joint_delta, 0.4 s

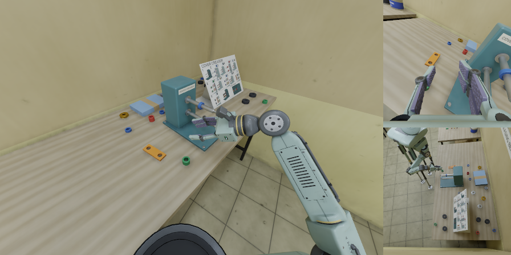R joints 104 71 -59 127 126 -70 131, 590 -107 160, 53 73 -43, 85 -45 28, 52. Torso joints 587. Base. Head -12 40. Camera 239 -17 476, 75 -15 -64, -20 -98 0

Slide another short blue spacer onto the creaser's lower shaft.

R419588497499480475488500 T502 B500500500
